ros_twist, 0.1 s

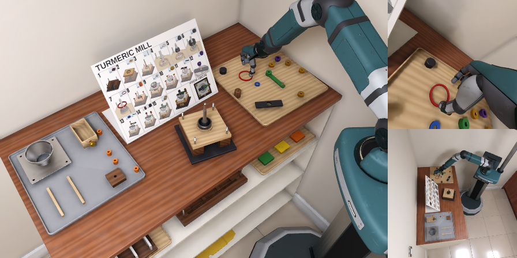R 281 -631 45, 0 0 -100, 31 -95 0, 34, tips 16 13 123, 16 80 122, 6 44 72. Base. Camera 516 454 1029, -1 -62 -78, -100 3 -1

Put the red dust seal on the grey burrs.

twist: {linear: {x: 0.000, y: 0.000, z: 0.000}, angular: {x: 0.00, y: 0.00, z: 0.00}}
gripper: {position: 0.034}
thumb: {thumb_x: -0.011, thumb_y: -0.144, thumb_z: -0.014}
index: {index_x: -0.008, index_y: 0.122, index_z: -0.039}
middle: {middle_x: 0.005, middle_y: 0.001, middle_z: 0.039}
cmd_vel: {linear: {x: 0.000, y: 0.000}, angular: {z: 0.00}}
